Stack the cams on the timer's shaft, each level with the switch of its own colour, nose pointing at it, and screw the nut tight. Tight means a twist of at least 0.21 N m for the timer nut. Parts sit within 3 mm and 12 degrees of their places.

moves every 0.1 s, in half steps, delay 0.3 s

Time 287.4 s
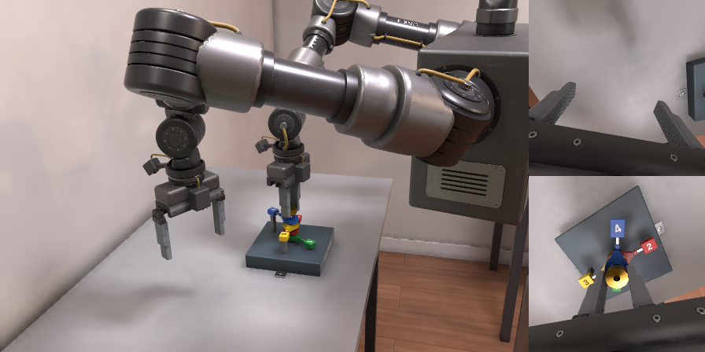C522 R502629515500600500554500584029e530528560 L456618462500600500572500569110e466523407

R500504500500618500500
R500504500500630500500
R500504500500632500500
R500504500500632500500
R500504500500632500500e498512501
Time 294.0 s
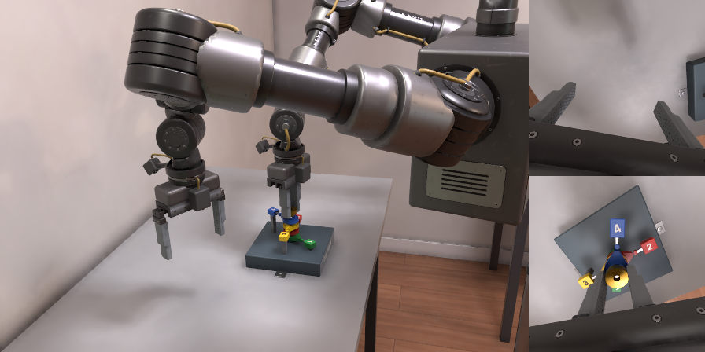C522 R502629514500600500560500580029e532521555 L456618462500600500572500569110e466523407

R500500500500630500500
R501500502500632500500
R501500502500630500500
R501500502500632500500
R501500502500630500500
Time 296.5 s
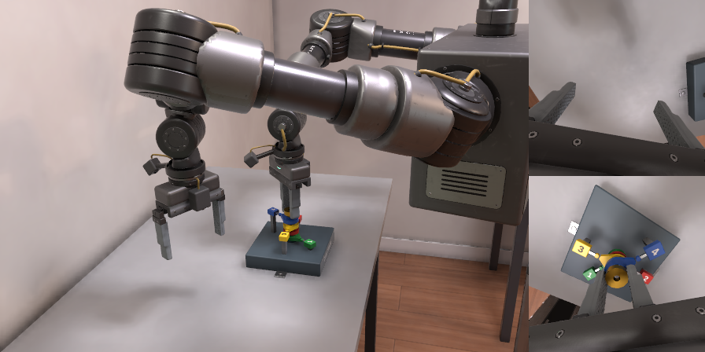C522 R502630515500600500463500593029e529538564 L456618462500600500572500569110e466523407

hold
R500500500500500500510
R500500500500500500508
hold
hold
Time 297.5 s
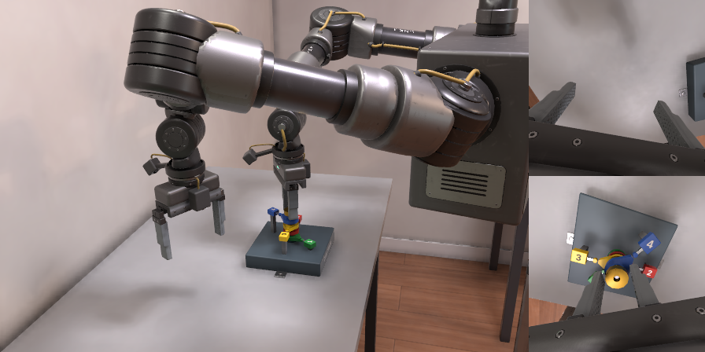C522 R502630515500600500475500597037e530537564 L456618462500600500572500569110e466523407

R502500499500370500500
R502500499500368500500e504466482
R501498502500370500500
R501498502500368500500
R500498500500370500500
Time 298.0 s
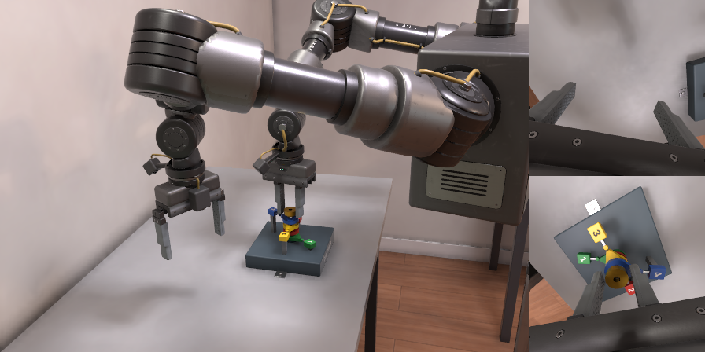C522 R502630514500600500409500541037e530531561 L456618461500600500572500569110e466523407

R500500500500370500500e501486492
R500500500500370500500e500498500
R500502500500368500500
R500500500500368500500e501500502
R500498500500368500500
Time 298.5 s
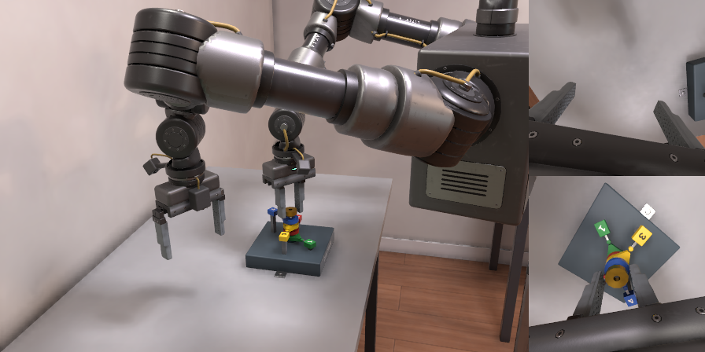C522 R502630514500600500430500428037e531525557 L456617461500600500572500569110e466523407

R501500502500368500500e499504506
R501500502500368500500e500500503
R500500500499368498500e499504506
R500500500500368500500e500502500
R500500500500368500500e500500500
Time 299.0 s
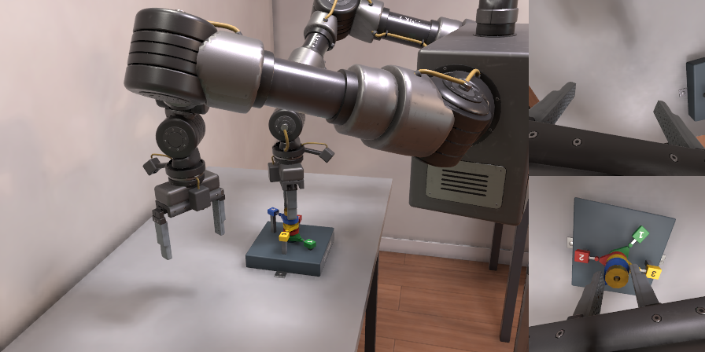C522 R502630515500600501524501403037e531524556 L456617461500600500572500569110e466523407

R500500500500368500500e500504503
R500498500500368500500
R500500500500370500500e500504503
R500500500500370500500
R502500499499372498500e500502503
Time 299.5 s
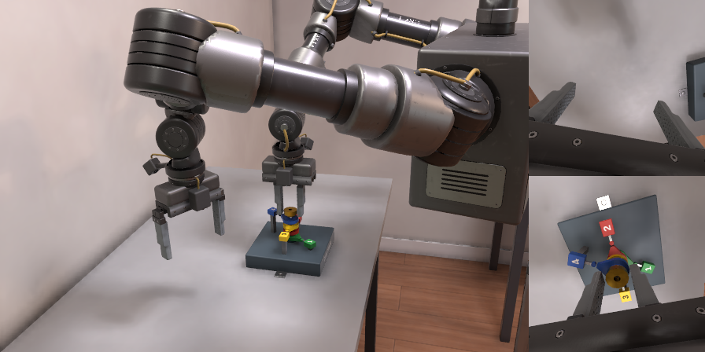C522 R502630515500600500600500491037e531524557 L456618461500600500572500569110e466523407

R501500502500386500500
R500500500500410500463
R500500500500446500500
hold
hold
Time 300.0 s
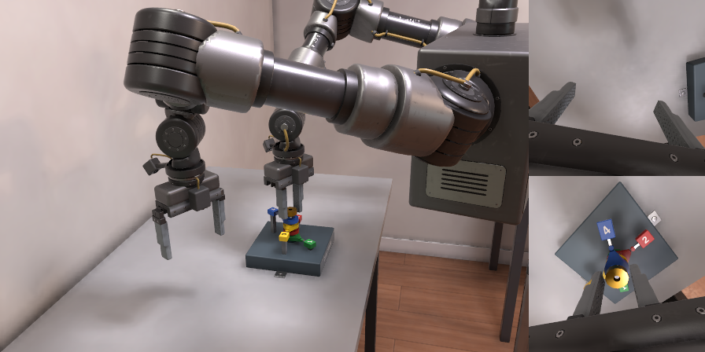C522 R502630515500600500567500574037e531524557 L456618462500600500572500569110e466523407

R502498499500506500500
R502500499500532500500
R502500499500564500500
R500500500500596500500
R500500500500618500500
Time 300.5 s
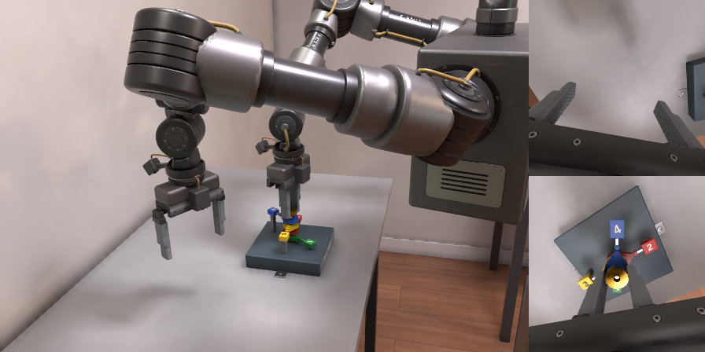C522 R502630515500600500556500583029e531523556 L456618462500600500572500569110e466523407

R500500500500630500500
R500500500500630500500
R500500500500632500500
R500500500500630500500
R500500500500632500500
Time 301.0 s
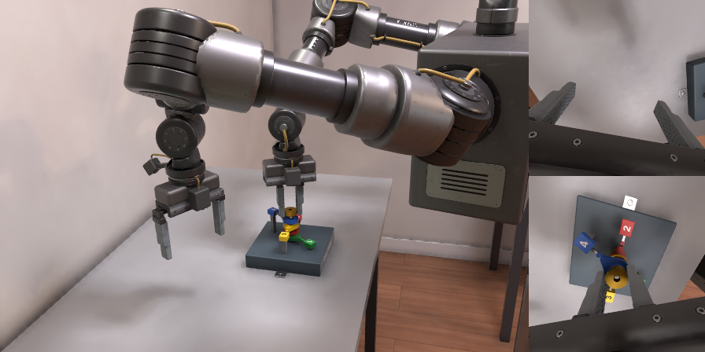C522 R502630515500600500600500507029e530528559 L456618462500600500572500569110e466523407

R500500500500632500500
R500500500500632500500e500510507
R500500500500632500500
R500500500500630500500e500494497
R500500500500630500500e500498500
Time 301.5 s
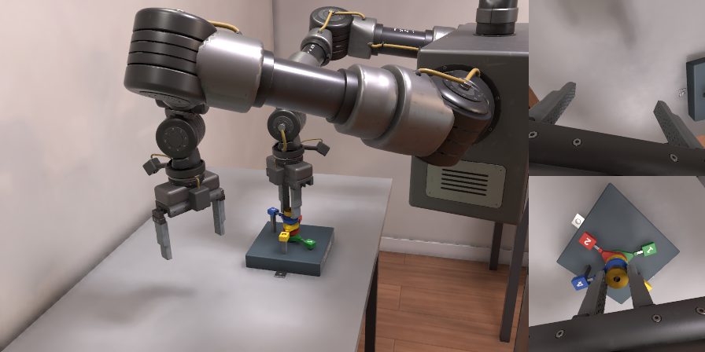C522 R502630515500600500550500413029e529537563 L456618461500600500572500569110e466523407

R500500500500630500500e500492497
R500500500500632500500e500502500
R500500500500632500500e500496497
R500500500500632500500e500502500
R500500500500630500500e500500500
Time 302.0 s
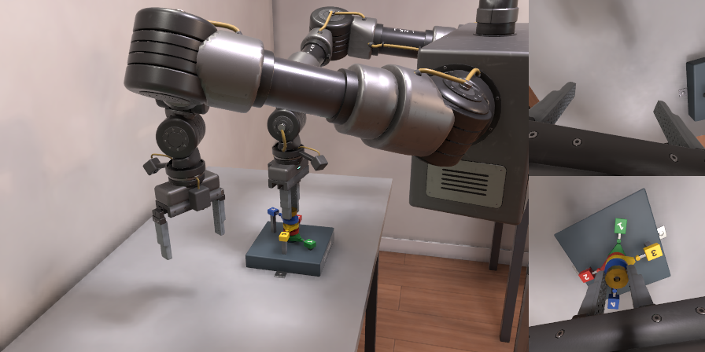C522 R502630514500600500444500417029e529537564 L456618462500600500572500569110e466523407

R501500502502630499500e499504498
R501500502502630499500e500498500
R501500502500632500500e500500500
R501500502500632500500e500500500
R501500502500628500500e500500500
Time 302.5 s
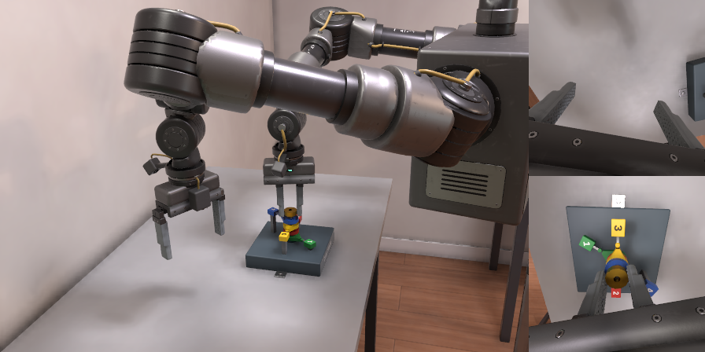C522 R502630514500600500401500514029e530537564 L456618462500600500572500569110e466523407

R501500502500614500500
R501500502500590500500
R501500502500554500500
hold
hold
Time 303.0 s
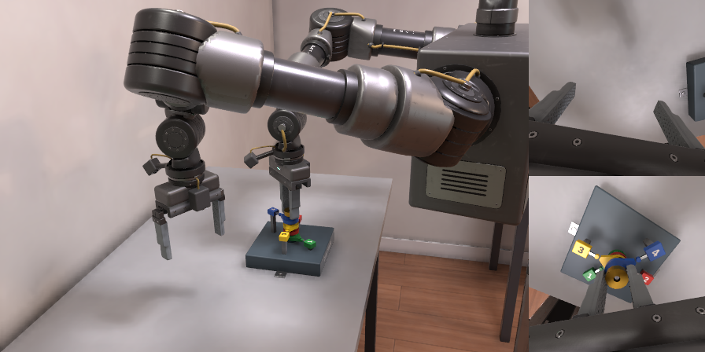C522 R502630515500600500463500593029e529538564 L456618461500600500572500569110e466523407

hold
R501498502500500500510
R501498502500500500508
hold
R502500499
R502500499500478500500
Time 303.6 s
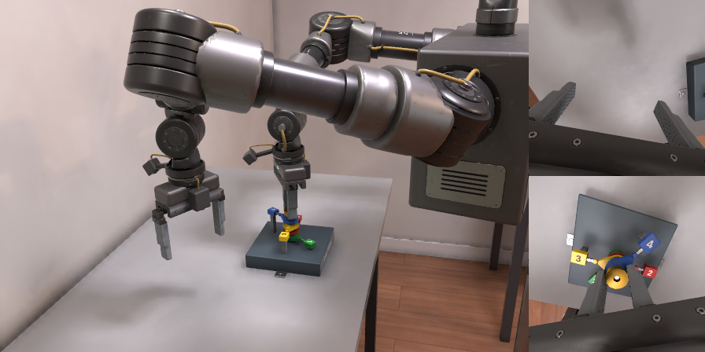C522 R502630515500600500479500598029e529539565 L456618461500600500572500569110e466523407

R499500498500444500500e500482490
R500500500500408500500
R500500500500386500500
R502500499500374500500e502470486
R500498500500370500500
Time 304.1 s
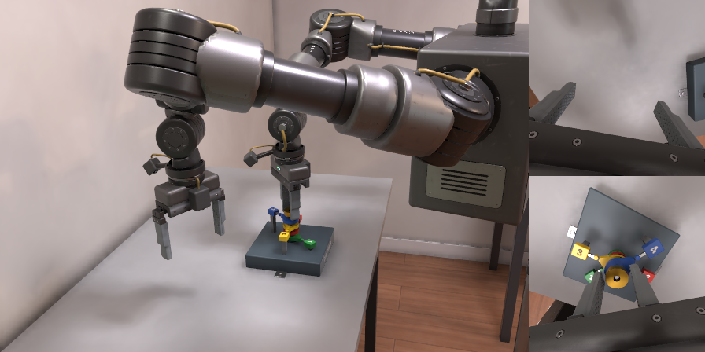C522 R502630515500600500456500590037e529538564 L456618462500600500572500569110e466523407

R501498502500370500500
R501498502500370500500e504466482
R501500502500370500500
R500500500500370500500
R500500500500370500500e502484486
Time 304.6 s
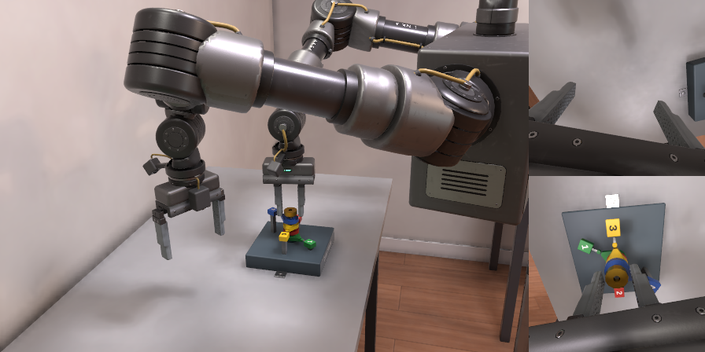C522 R502630515500600500400500503037e530531561 L456618461500600500572500569110e466523407

R500498500500368500500
R500500500500370500500e500498500
R500500500500370500500e500504503
R500500500500370500500e499506506
R500500500500370500500e501502504
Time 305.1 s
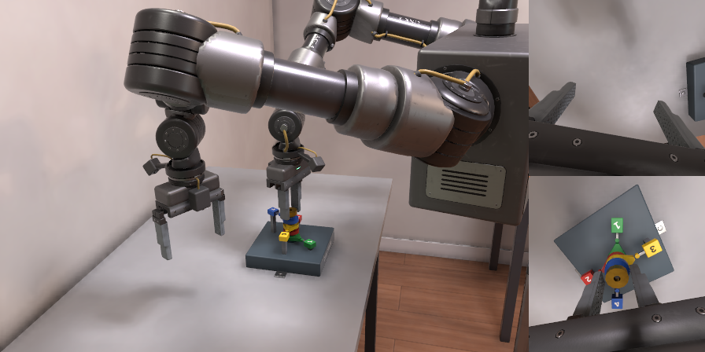C522 R502630515500600500454500411037e531525557 L456618461500600500572500569110e466523407

R502500499500368500500
R500500500500370500500e500498500
R500498500500368500500
R500500500499368498500e499506506
R501500502500376500500
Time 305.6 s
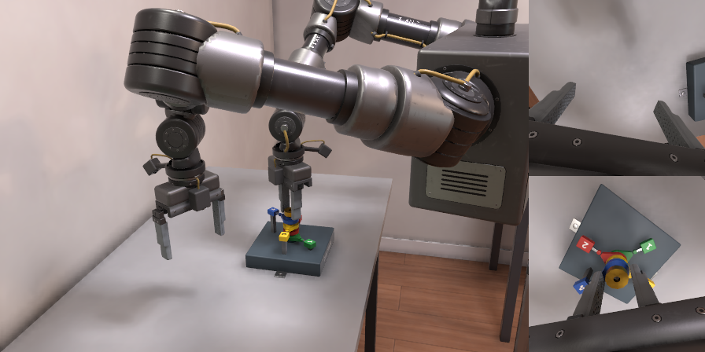C522 R502630515500600501559501420037e531525557 L456618462500600500572500569110e466523407

R500500500500388500500e500506507
R500498500500416500463
R502500499499456498500
hold
hold
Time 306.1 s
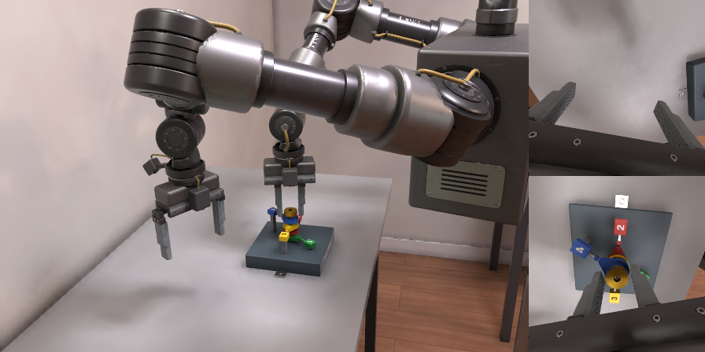C522 R502630514500600500599500515037e531525557 L456618462500600500572500569110e466523407

R500500500500518500500
R500500500500548500500
R500500500500584500500
R500500500500612500500
R500500500500624500500
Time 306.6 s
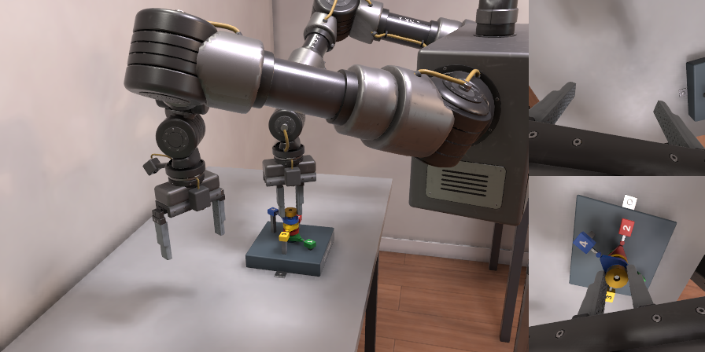C522 R502630515500600500600500508029e531526558 L456618462500600500572500569110e466523407

R500500500500628500500
R500500500500630500500
R500500500500632500500
R500500500500630500500
R500500500500630500500e499512506
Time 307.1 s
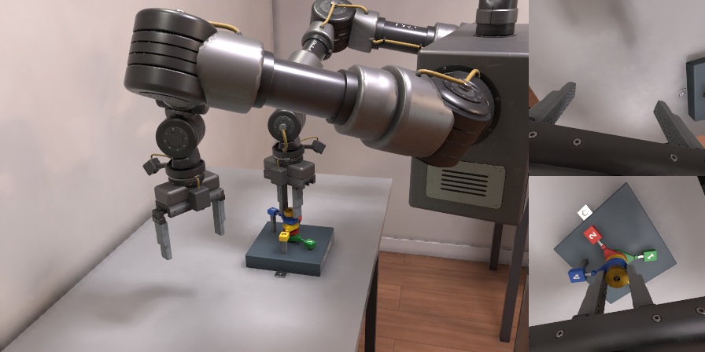C522 R502630515500600500567500426029e530532561 L456618462500600500572500569110e466523407

R500500500500632500500e499504498
R500500500500632500500e500498500
R500500500500632500500e500502500
R500500500500632500500e500496497
R500500500500630500500e500500500
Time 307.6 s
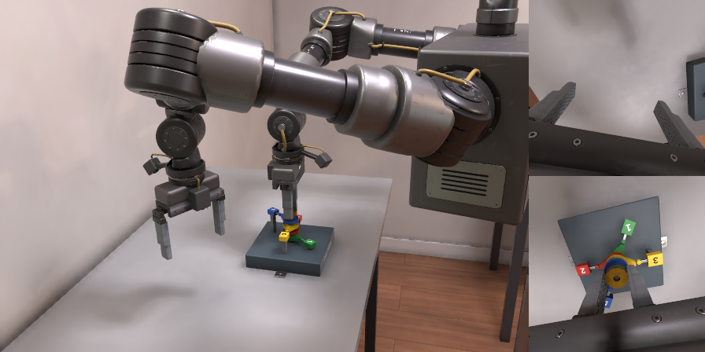C522 R502630515500600500452500412029e529537564 L456617461500600500572500569110e466523407

R500500500500632500500e500498500
R500500500500630500500e500500500
R500500500500630500500e499506498
R500500500500630500500e499506498
R500500500500634500500e500502500
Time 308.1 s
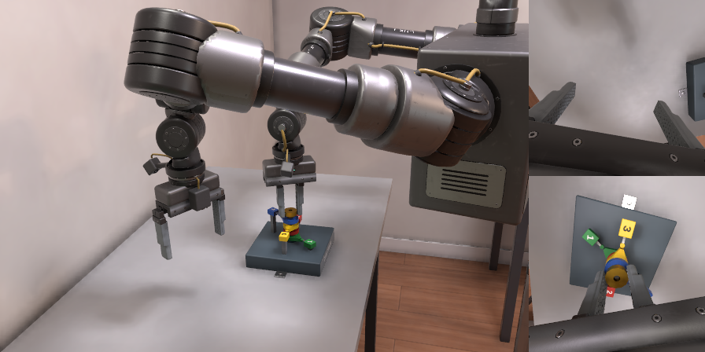C522 R502630515500600500400500505029e529537564 L456618462500600500572500569110e466523407

R500500500500624500500e500494497
R500500500500604500500
R500500500500574500500
R500500500500540500500
hold
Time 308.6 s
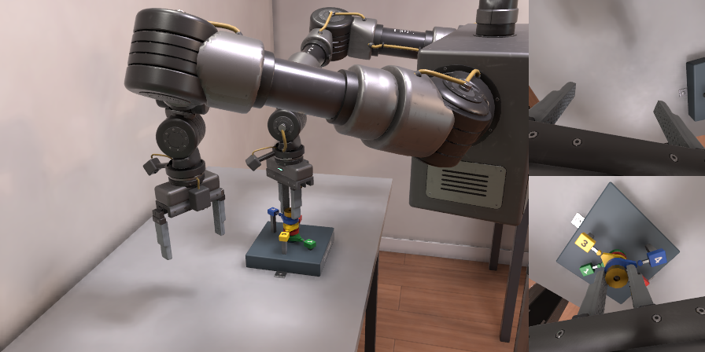C522 R502630515500600500447500585029e529537564 L456617462500600500572500569110e466523407

hold
hold
R500500500500500500510
R500500500500500500508
hold
hold
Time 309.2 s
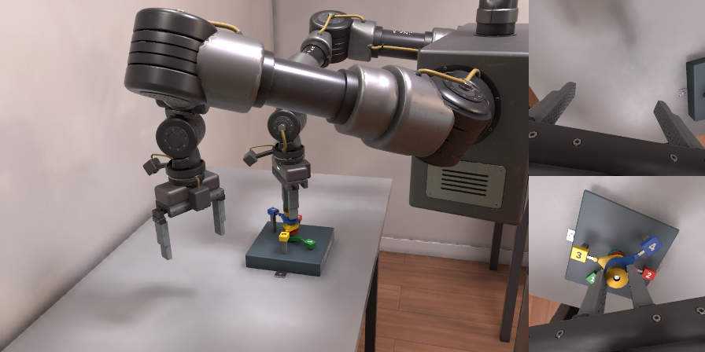C522 R502630515500600500470500596029e529539564 L456618462500600500572500569110e466523407

R500500500500480500500
R501500502500444500500e502480496
R501500502500408500500
R502498499500384500500
R502500499500372500500
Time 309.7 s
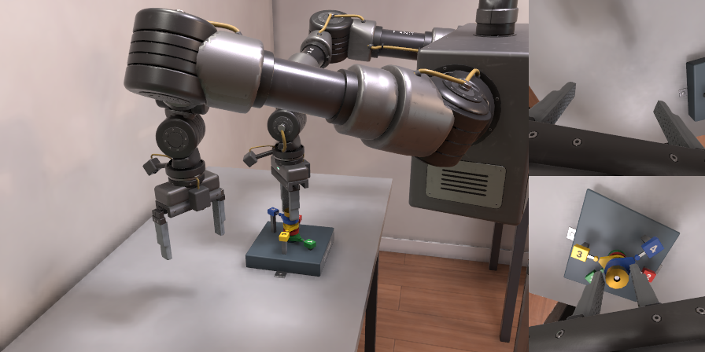C522 R502630514500600500462500593037e529539564 L456618462500600500572500569110e466523407

R500500500500368500500e502468483
R500500500500368500500
R500498500500368500500
R502498499500370500500e504466479
R500500500500370500500
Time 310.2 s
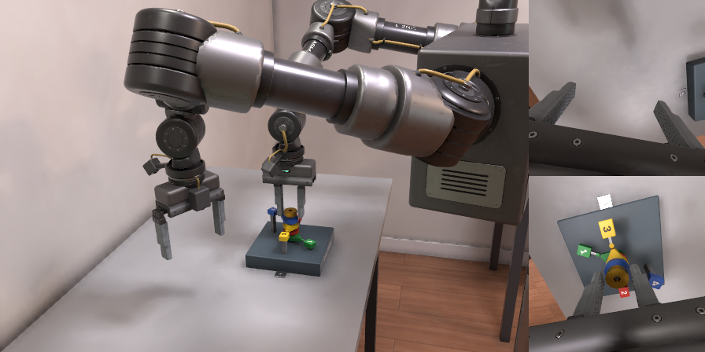C522 R502630515500600500401500517037e530532561 L456618462500600500572500569110e466523407

R500500500500368500500e503484490
R501500502500370500500e500502503
R501500502500370500500
R498500501500370500500e500498500
R500498500500370500500
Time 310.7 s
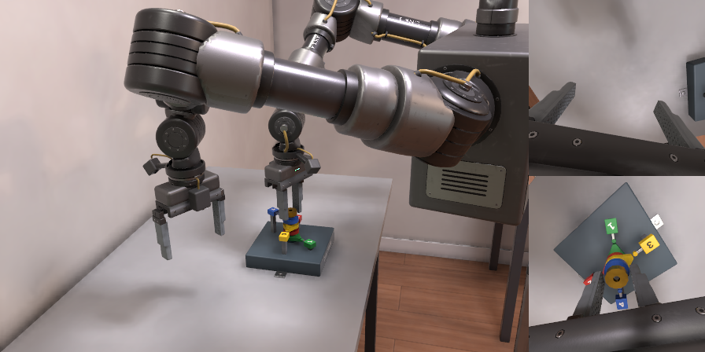C522 R502630514500600500442500418037e531525557 L456618461500600500572500569110e466523407

R502500499500370500500e501502504
R500500500500368500500e501502504
R500500500499368498500e499508506
R500498500500368500500e500502503
R500500500500368500500e501498502
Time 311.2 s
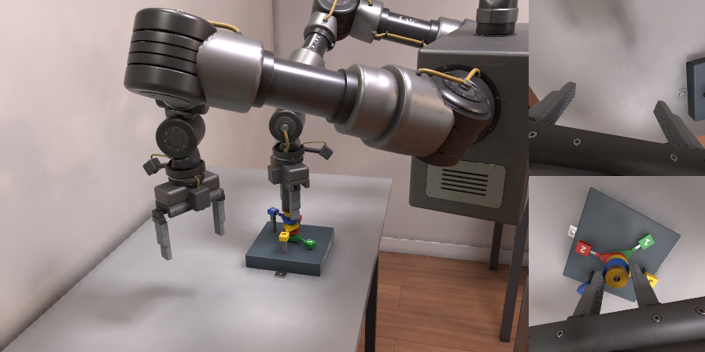C522 R502630514500600500548500412037e531524556 L456618461500600500572500569110e466523407

R500500500500374500500e500502503
R500500500500386500500
R500500500500418500463
R501500502500456500500 L500500500
hold
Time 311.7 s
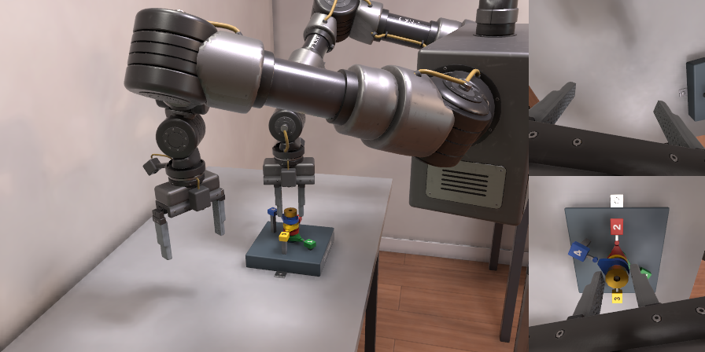C522 R502630514500600500600500503037e531525557 L456617461500600500572500569110e466523407

hold
hold
hold
R500500500500520500500
R500500500500552500500
R500500500500584500500
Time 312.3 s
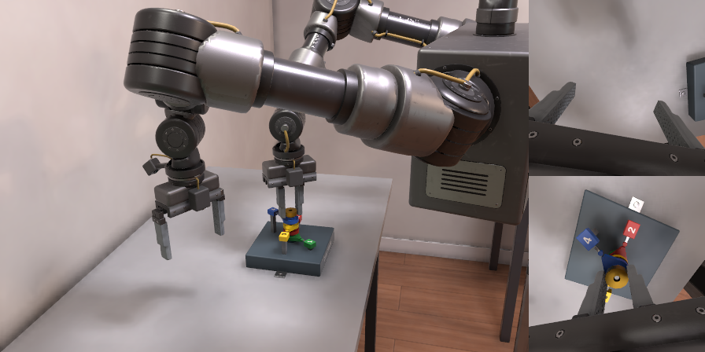C522 R502630515500600500595500530029e531524556 L456618461500600500572500569110e466523407

R500500500500608500500
R500500500500620500500
R500500500500626500500
R500500500500626500500
R500500500500628500500
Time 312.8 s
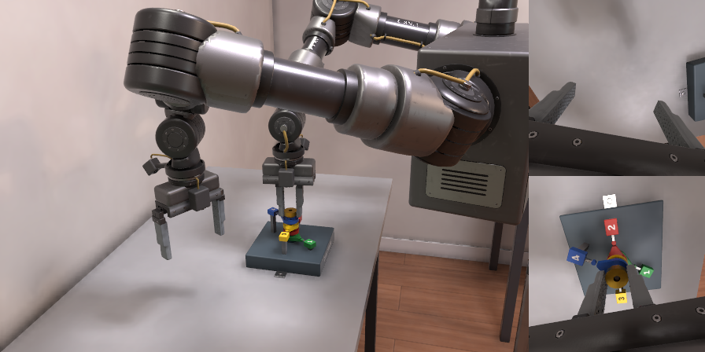C522 R502630515500600500592500460029e530529560 L456618461500600500572500569110e466523407

R500500500500628500500
R500500500500628500500
R500500500500626500500e500508503
R500500500500626500500
R500500500501628502500e500494497
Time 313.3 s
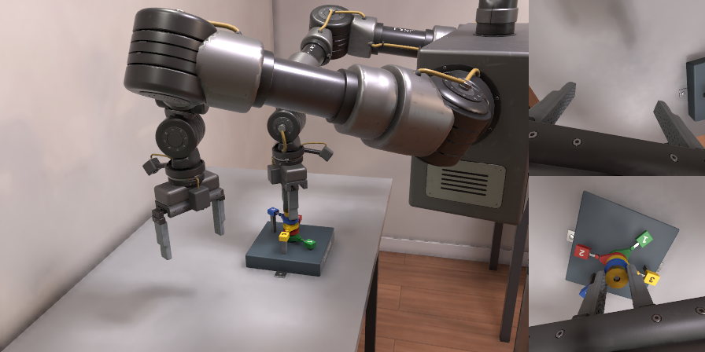C522 R502630515500600500518500402029e529536563 L456618461500600500572500569110e466523407

R500500500501628502500e500500500
R500500500500626500500e500492497
R500500500500628500500e500500500
R500500500500626500500e500494497
R500500500500626500500e500502500
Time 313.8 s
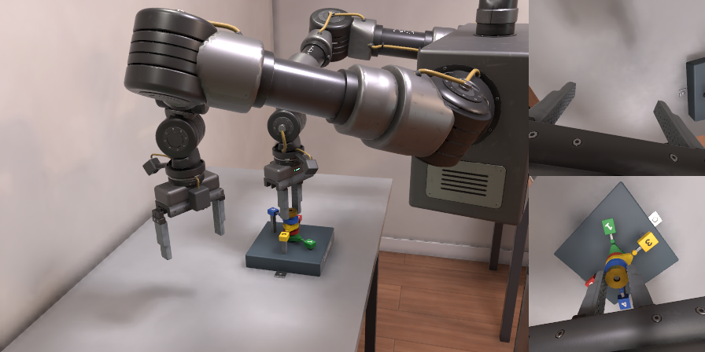C522 R502630515500600500421500438029e529538564 L456618461500600500572500569110e466523407

R500500500500628500500e500500500
R500500500500626500500e500500500
R500500500500620500500e500500500
R500500500500606500500e501494502
R500500500500590500500
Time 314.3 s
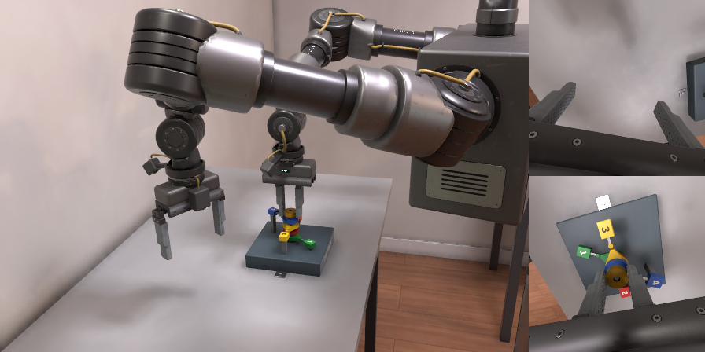C522 R502630515500600500414500551029e529537564 L456617461500600500572500569110e466523407

R500500500500572500500
R500500500500550500500
hold
R501500502500508500500
hold
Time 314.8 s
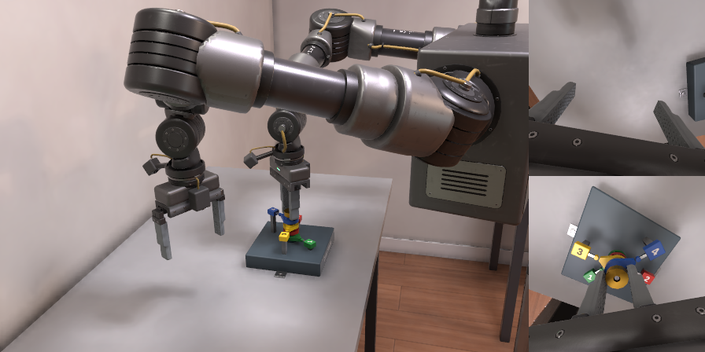C522 R502630515500600500464500593029e529538564 L456618461500600500572500569110e466523407

hold
R501500502500520500500
R501500502500538500500
R500500500500550500500
R500500500500548500500
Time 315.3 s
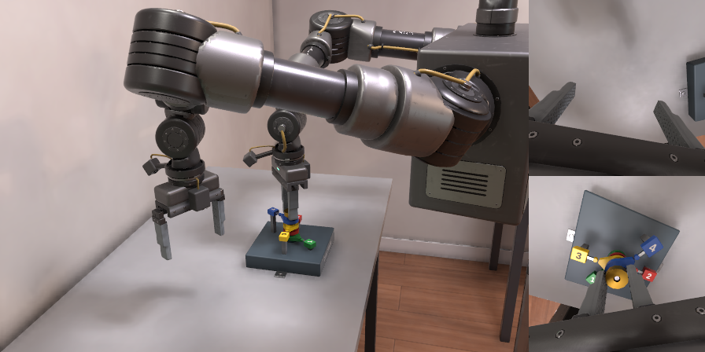C522 R502630515500600500471500596028e529539564 L456618461500600500572500569110e466523407

R500500500500532500500e500500500
hold
R500500500500506500500
hold
hold
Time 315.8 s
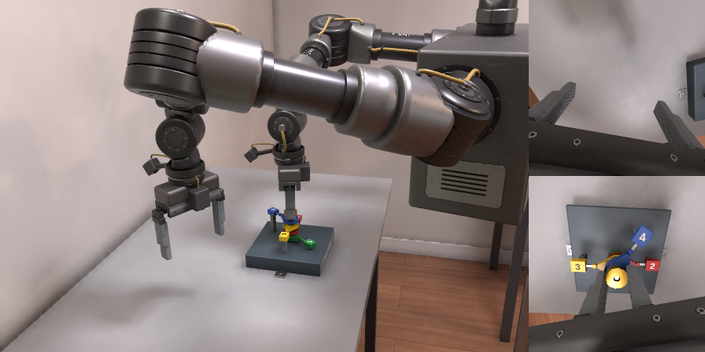C522 R502630515500600500502500600027e529540565 L456618461500600500572500569110e466523407

R500500500500504500511
hold
R500500500500504500500
hold
R500490500500502500514
R500470500e505462496
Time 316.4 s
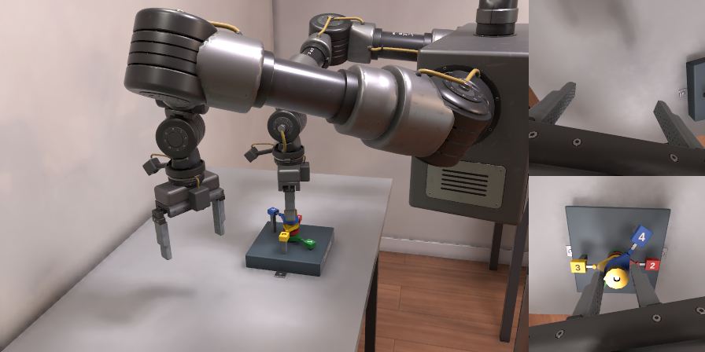C522 R502631515500600500504500600038e529540565 L456618461500600500572500569110e466523407

R501450502500500500528e509440496
R503436500
R502430499500500500540
R500430500
R500438500500500500516e514450499
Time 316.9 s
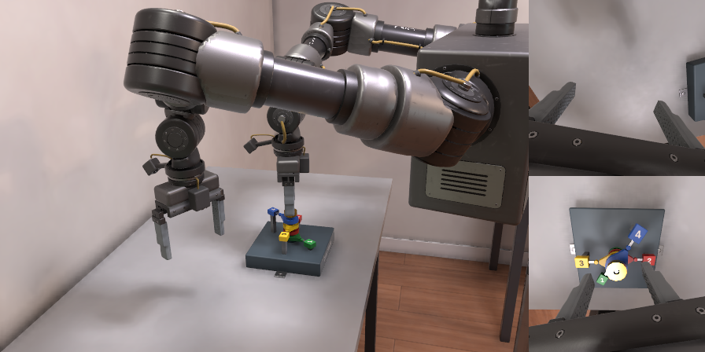C522 R502624515500600500505500600073e530534564 L456618461500600500572500569110e466523407

R500452500e515448494
R500468500e513456490
hold
R500496500
hold
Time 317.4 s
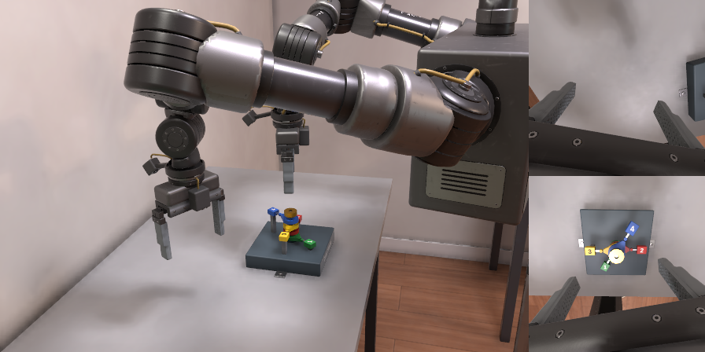C522 R502609515499600500505500600110e533522564 L456618462500600500572500569110e466523407

hold
hold
hold
hold
hold
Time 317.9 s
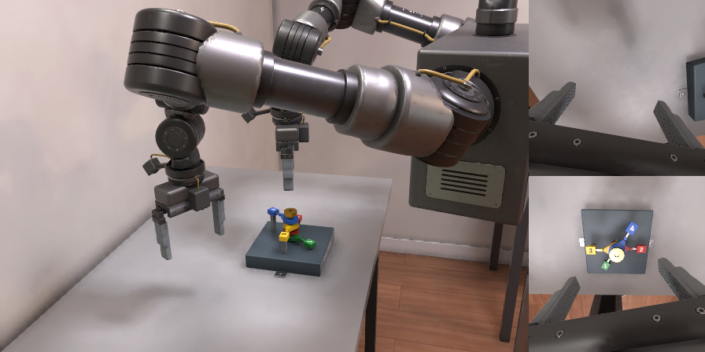C522 R502608515500600500505500600110e534519563 L456618462500600500572500569110e466523407

hold
hold
hold
hold
hold
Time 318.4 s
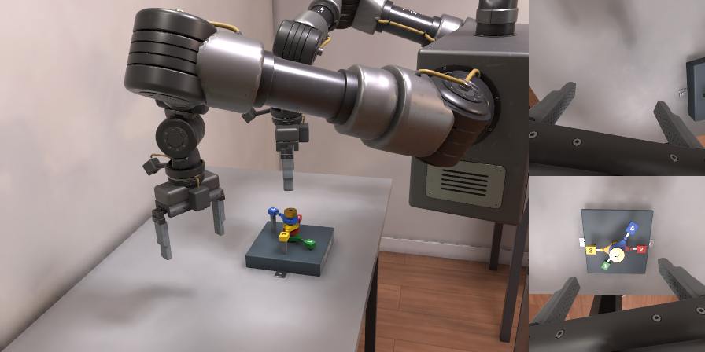C522 R502608515500600500505500600110e534519563 L456618461500600500572500569110e466523407

done
